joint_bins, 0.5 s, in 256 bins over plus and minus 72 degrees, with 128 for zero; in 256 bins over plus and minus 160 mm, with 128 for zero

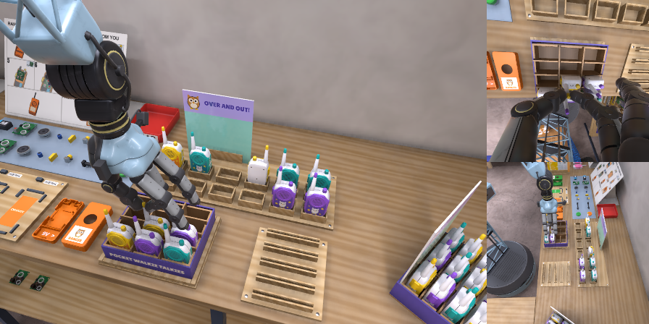R joints -40 36 -11 121 0 25 94, 545 258 143, 5 -10 -99, 46 -88 11, 4, tips 0 -14 176, 30 95 176, 0 13 178, -30 94 176. Torso joints 605. Camera 341 -167 650, 57 48 -67, 66 -75 3

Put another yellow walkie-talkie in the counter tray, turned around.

128 128 128 128 128 128 128 21 128 123 128 128 128 128 128 133 128 128 128 128 128
